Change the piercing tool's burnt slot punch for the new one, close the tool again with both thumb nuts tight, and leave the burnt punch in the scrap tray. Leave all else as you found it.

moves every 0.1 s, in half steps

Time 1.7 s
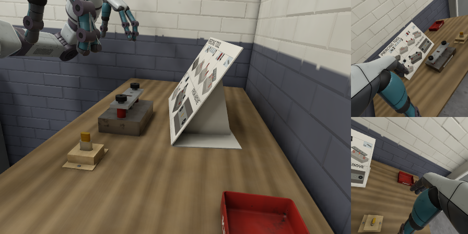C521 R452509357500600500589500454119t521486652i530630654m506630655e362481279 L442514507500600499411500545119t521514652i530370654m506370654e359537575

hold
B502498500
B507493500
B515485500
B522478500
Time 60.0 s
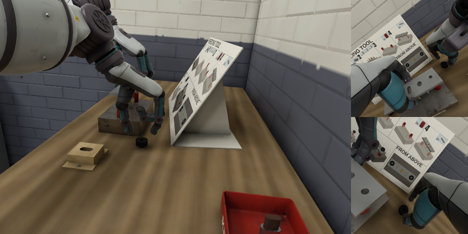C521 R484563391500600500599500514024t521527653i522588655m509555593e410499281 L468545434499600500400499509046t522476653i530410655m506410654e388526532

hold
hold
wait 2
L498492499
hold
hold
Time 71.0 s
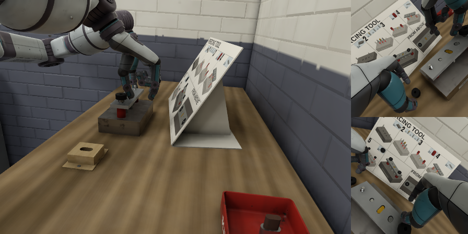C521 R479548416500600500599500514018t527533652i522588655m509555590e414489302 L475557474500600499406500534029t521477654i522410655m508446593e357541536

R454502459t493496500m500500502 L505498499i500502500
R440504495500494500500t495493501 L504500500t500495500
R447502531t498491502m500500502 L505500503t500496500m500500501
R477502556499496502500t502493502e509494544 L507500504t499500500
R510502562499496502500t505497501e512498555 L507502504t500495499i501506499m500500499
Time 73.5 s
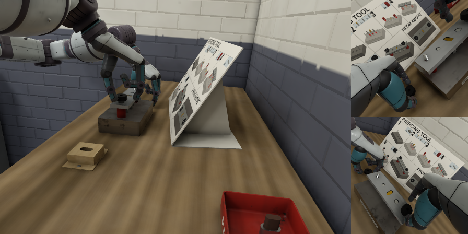C521 R469549414500600500596500529024t514528652i522589655m509555593e413490296 L477570473500600500406500535023t522472653i522412654m508445593e355542536

R538502546500496500500t508501501e512508547
R560500516500496500500t507507500e510512531
R554504478500496500500t503510499e501512491
R535500448t498509499
R499502439501496498500t494505499
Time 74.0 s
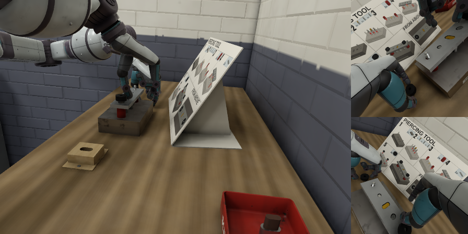C521 R479549419500600500595501532019t529532652i522589655m509555593e414492300 L477570475500600500406500534023t522472653i522412654m508445593e355542536

R462502450t491498500
R441504482500494500500t493492501
R438504519t497489502e496488495
R466502550500496500500t500491502
R499502564500496500500t505495502
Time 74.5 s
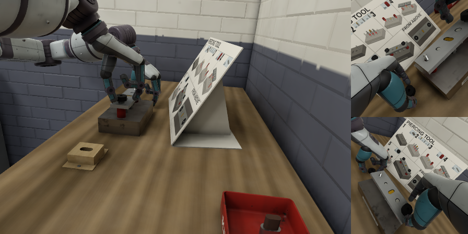C521 R468549416501600500593499536027t515524653i522589655m509555593e413491294 L477570474500600500406500535023t522472653i522412654m508445593e355542536

R536502549499496502500t507500501
R561502522t506506500
R562500481500498500500t502509499e501508498
R546500448501496498500t497511499e493508464
R504500433501496498500t493507499e486504436
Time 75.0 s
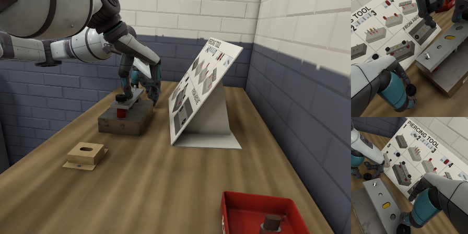C521 R479549421499600499592501538024t529528654i522589655m509555593e414493300 L477570475500600500406500534023t522472653i522412654m508445593e355542536

R460504442503496499500t494502499e483502430
R438500480501496498500t497499500e488496458
R436500523500496500500t499497500e497488498
R466500554497496501500t501497501e508490537
R500500567499496502500t503498500e515500557
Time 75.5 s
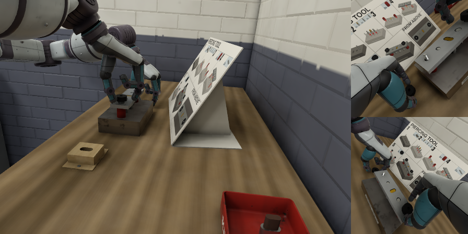C521 R468549416500600500591500542026t518525653i522589655m509555593e412492293 L477570474500600500406500534023t522472653i522412654m508445593e355542536

R537500552500496500500t504502500e516510556
R560502524500496500500t503507499e510510538
R562500485t500507499
R548500454501496498500t497505499
R507500437501496498500t495501500
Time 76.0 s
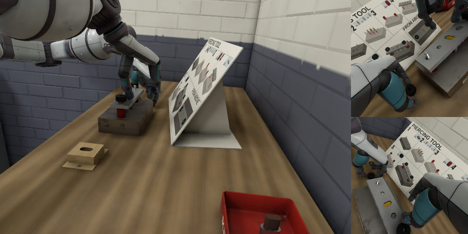C521 R479549420500600499589501545021t525531653i522589655m509555593e414495299 L477570474500600500406500534023t522472653i522412654m508445593e355542536

R464500439501496498500t496498500
R436498474500496500500e485488454
R427500510500496500500t500496501e494484487
R450500522
Rt501499500
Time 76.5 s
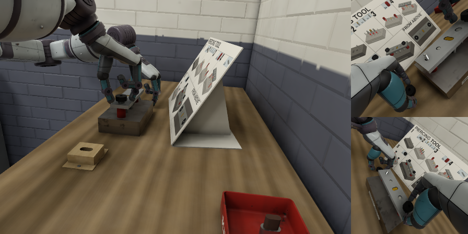C521 R466549414501600500588499548024t521527653i522589655m509555593e412494289 L477570474500600500406500534023t522472653i522412654m508445593e355542536

hold
hold
hold
hold
R509500533
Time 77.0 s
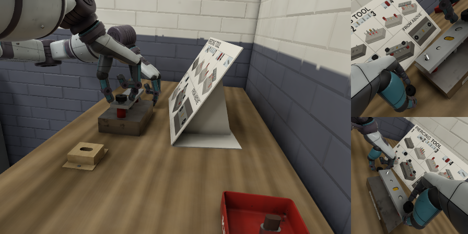C521 R466549414500600500588500547024t521528653i522589655m509555593e412493289 L477570474500600500406500534023t522472653i522412654m508445593e355542536

R522500561
R542502555e519502562
R562502525e511506541
R562500481t498504500e502506504
R546500448t496503500
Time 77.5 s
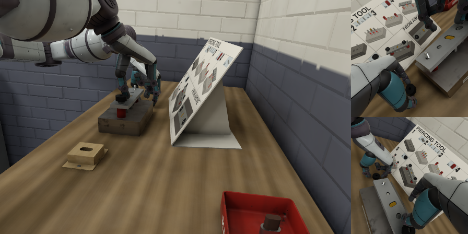C521 R477549423499600499588501547023t525529653i522589655m509555593e415495301 L477570475500600500406500534023t522472653i522412654m508445593e355542536

R504498433
R460500442t497499500
R432500477t500498500e486488457
R429500510e494484487
R455500518e498486503
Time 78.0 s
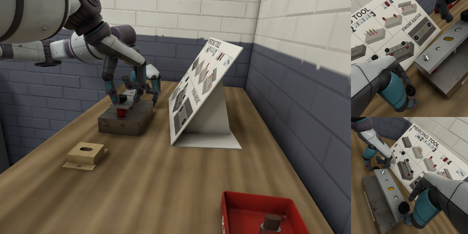C521 R468549413501600501588499547023t521528653i522589655m509555593e412494289 L477570474500600500406500534023t522472653i522412654m508445593e355542536

R483500509e501496505
R500502500e501500503
hold
Rt500502500i500498500
Rt500505500i500494500
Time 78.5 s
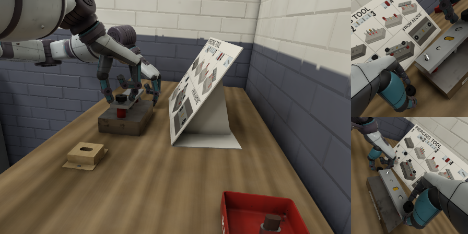C521 R466549414500600500588500547024t521528653i522589655m509555593e412493289 L477570474500600500406500534023t522472653i522412654m508445593e355542536

Rt500509500i501491500
Rt500511500i501489500
Rt500502499i500496499
Rt501511497i502488496m500499497
Rt502521493i504478492m500499496
